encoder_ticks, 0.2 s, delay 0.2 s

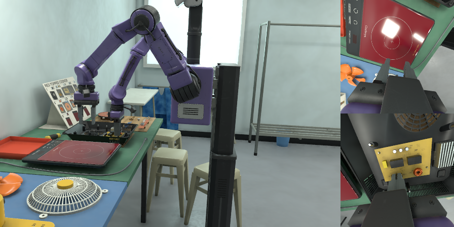R joints 140 -15 19 112 5 -31 35, 426 -85 44, 0 0 -100, -1 -100 0, 3. L joints 154 12 13 110 -6 -57 -44, 474 211 179, 0 0 -100, -99 -16 0, 40. Torso joints 733. Base. Camera 10 1438 510, 9 -97 -22, -99 -10 4
3643,1879,2265,3318,2101,1701,2446,3,3803,2179,2192,3298,1978,1402,1544,40,733,0,0,2048

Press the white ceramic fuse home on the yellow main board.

3640,1878,2264,3317,2101,1701,2445,7,3803,2179,2192,3297,1979,1400,1544,40,732,0,0,2048
